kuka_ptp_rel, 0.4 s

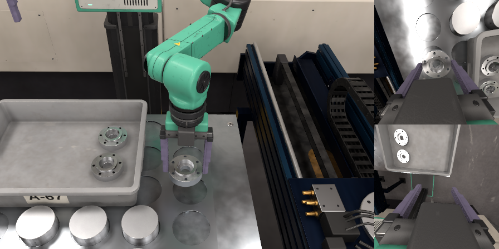R joints 123 60 -93 94 -71 113 -142, 387 -217 321, 0 0 -100, 0 -100 0, 80. L joints 78 28 -79 66 75 -86 33, 603 188 79, 9 0 -100, -6 -100 0, 75. Torso joints 730. Camera 1053 169 643, -72 3 -69, 2 100 2

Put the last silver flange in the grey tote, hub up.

R: PTP_REL {A1 -0.04, A2 -0.11, A3 -0.02, A4 -0.10, A5 -0.02, A6 -0.03, A7 -0.02}
L: PTP_REL {A1 0.89, A2 -3.17, A3 1.60, A4 11.15, A5 0.12, A6 -4.89, A7 4.30}
L: GRIP(65.0)
